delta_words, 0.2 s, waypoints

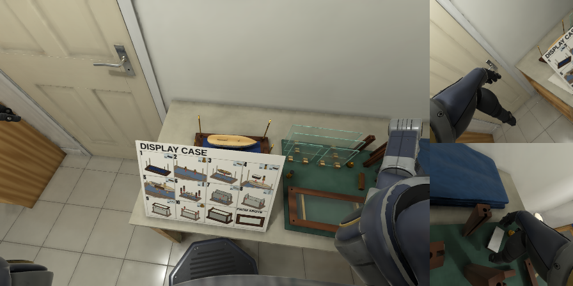R 656 657 273, 0 100 0, 68 1 -73, 78, tips 15 0 124, 24 93 126, 7 93 125, -10 41 66, -21 39 60. L -453 316 215, 8 98 19, -36 21 -91, 96, tips 15 12 123, 21 -106 124, 4 -106 125, -13 -107 122, -28 -104 102. Base. Head -9 56. Camera 1509, 0 83 55, 100 0 0

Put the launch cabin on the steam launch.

R down 10 tipaway 0 open 1t500500500i500501500m500500500r500500500l501500500 L left 1 tipaway 0 B500500500 E501499
